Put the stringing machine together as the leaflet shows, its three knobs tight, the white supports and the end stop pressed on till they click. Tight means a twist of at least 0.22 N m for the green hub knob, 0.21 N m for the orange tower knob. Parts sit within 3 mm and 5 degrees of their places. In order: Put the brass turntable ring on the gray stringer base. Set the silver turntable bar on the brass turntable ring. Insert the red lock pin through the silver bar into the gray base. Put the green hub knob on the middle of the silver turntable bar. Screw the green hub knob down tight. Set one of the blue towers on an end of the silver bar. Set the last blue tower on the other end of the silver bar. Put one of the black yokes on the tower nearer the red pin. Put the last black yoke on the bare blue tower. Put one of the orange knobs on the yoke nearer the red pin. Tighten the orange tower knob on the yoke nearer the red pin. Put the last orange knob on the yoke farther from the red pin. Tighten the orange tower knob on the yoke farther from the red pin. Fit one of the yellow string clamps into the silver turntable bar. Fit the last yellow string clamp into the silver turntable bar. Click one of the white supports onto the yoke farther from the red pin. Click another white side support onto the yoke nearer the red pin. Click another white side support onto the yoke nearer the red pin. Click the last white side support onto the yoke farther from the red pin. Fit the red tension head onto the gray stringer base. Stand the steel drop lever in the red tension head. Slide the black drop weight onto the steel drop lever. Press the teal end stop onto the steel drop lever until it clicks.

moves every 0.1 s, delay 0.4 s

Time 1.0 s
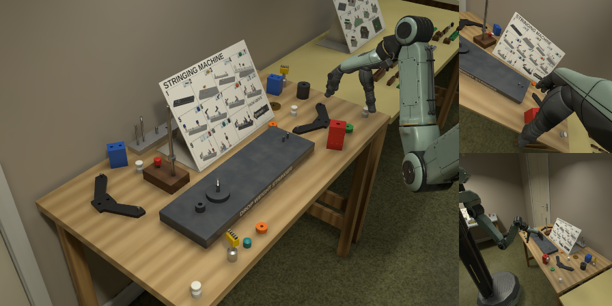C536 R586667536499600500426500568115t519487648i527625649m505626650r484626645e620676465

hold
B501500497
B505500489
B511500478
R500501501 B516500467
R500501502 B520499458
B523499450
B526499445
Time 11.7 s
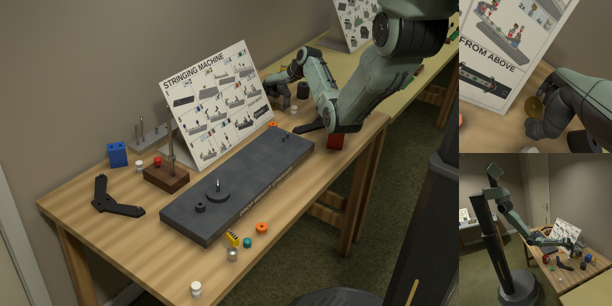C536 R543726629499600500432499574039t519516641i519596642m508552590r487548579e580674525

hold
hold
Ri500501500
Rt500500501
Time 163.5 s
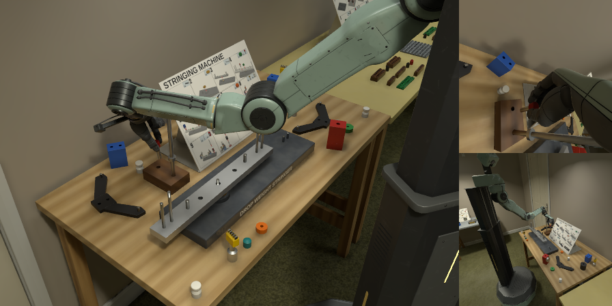C536 R445697523533594507483499598012t520538648i532569650m508570650r487552567e521638475

R491495475493495495500
R492494473493494496500t502522493m500490496
R496495473493494497500t503523492i497487495
R505495474495493499500
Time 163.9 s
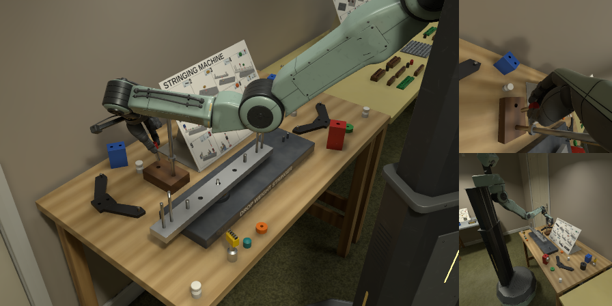C536 R444696518536593503479506598011t520539648i531569650m508570649r487552568e518635473

R513495476498491501500
R520497478500490503500
R523496480500491504500
R525496480500491504500
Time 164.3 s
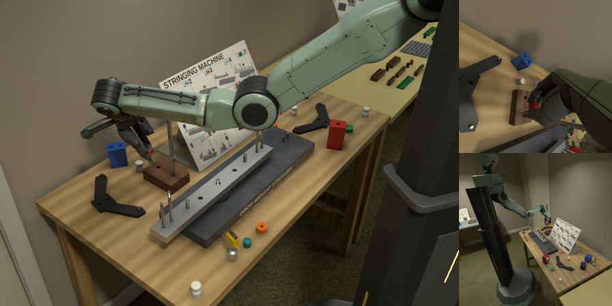C536 R441694507542591497472515595011t520539648i532568651m508570650r487552567e515633471

R525496479501490504500
R525498479501490504500
R525499479501490504500
R526498481501490504500
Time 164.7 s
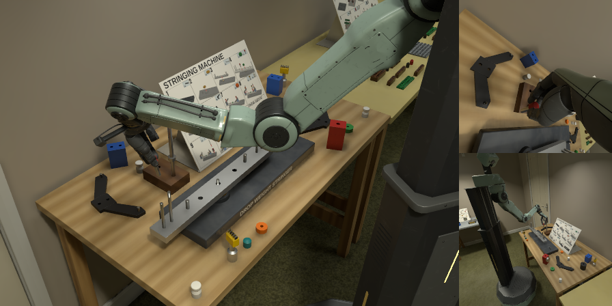C536 R448692497538593502458515590010t520539648i532567651m508570650r487552567e528645465

R526497483501491505500
R527497484501491505500
R529497484501492506500
R528498486502493506500
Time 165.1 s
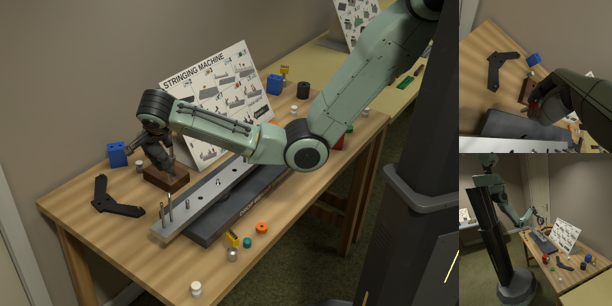C536 R459691488530595509444510582010t520539648i532567651m508570650r487552567e545656461

R527499487502493505500
R522502489501494504500
R516504492500496503500
R508506495500498502500
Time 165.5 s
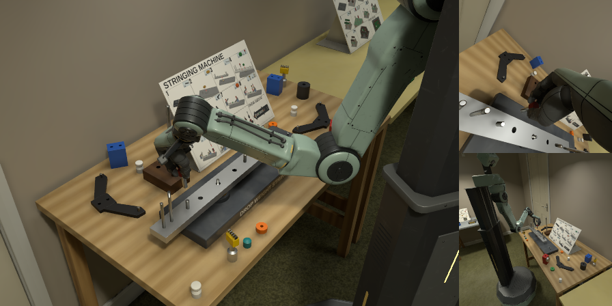C536 R472689480518597515431502572010t520539648i532567651m508570650r487552567e568664459

R503507498
R500504500
hold
hold
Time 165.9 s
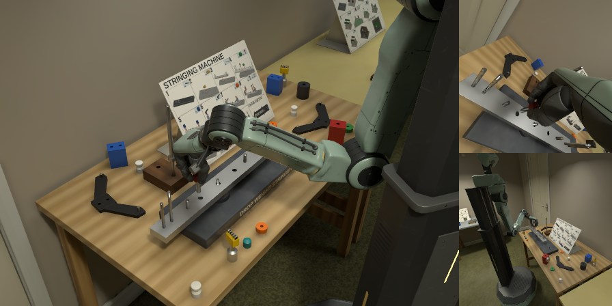C536 R480690476510598518426496567010t520539648i532567651m508570650r487552567e580666460

hold
R501502500
R501503501499500501500
R501504501499500502500
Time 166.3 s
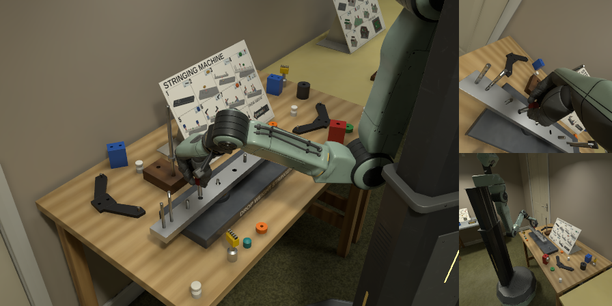C536 R480692476510598518426496567010t520539648i532567651m508570650r487552567e580666460

R502504501499500502500
R502504500
R501503500
R500503500
R500504501
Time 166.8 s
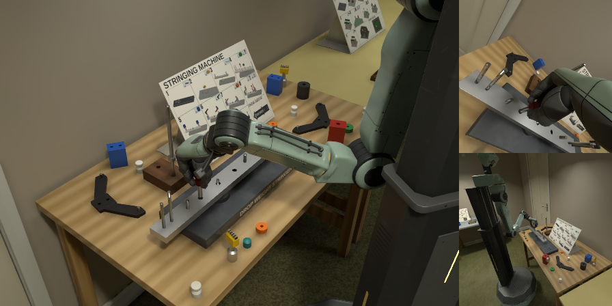C536 R481693476509598517426495567010t520539648i532567651m508570650r487552567e581666460

R500504501
R501503500
R501503500
R501504500
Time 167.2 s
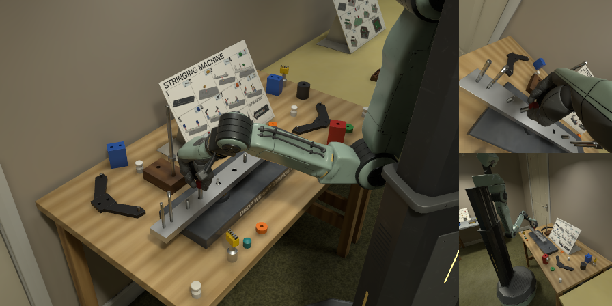C536 R481695476508598516426495567010t520539648i532567651m508570650r487552567e583666460

R501504500
R501503500
R501503501
R500503501
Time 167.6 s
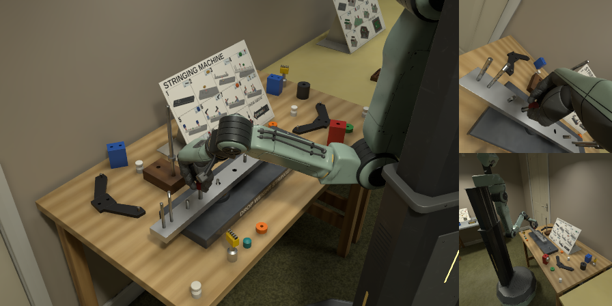C536 R481696476508598516426495567010t520539648i532567651m508570650r487552567e584666460

R500503500
R500503500
R500504500
R500504500
